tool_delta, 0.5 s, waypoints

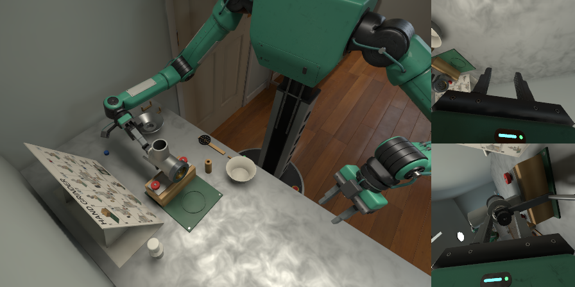R -245 701 563, 67 23 -71, -1 96 29, 44. L 311 601 271, -42 89 -17, 32 -3 -95, 46. Base. Camera 864, 1 77 63, 100 -2 0

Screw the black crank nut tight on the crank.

R500499500499500383500 L500500500 B500500500
